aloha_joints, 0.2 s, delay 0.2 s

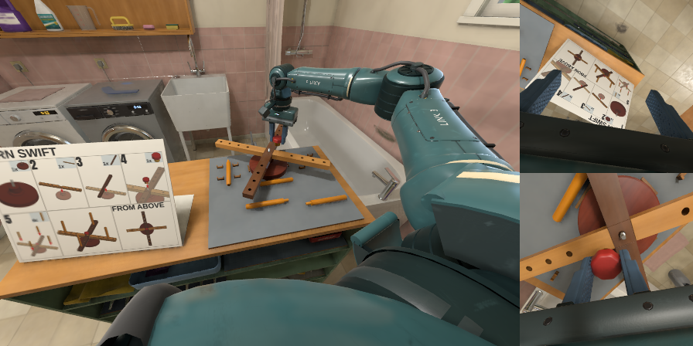R joints 102 49 -108 69 -79 85 -105, 553 -369 144, -1 0 -100, 83 56 -1, 34. L joints -14 147 49 86 146 -107 38, 354 221 491, 0 0 -100, 0 100 0, 110. Torso joints 443. Base. Head -29 43. Camera 101 -40 495, 63 -36 -69, -49 -87 0
[-0.237, 2.562, 0.849, 1.507, 2.555, -1.871, 0.670, 1.00, 1.781, 0.848, -1.885, 1.212, -1.383, 1.483, -1.831, 0.31, 0.443, 0.000, 0.000, 0.000, -0.511, 0.757]

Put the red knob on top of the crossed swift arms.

[-0.237, 2.561, 0.849, 1.508, 2.555, -1.870, 0.670, 1.00, 1.741, 0.778, -1.866, 1.174, -1.387, 1.458, -1.984, 0.20, 0.443, 0.000, 0.000, 0.000, -0.510, 0.757]
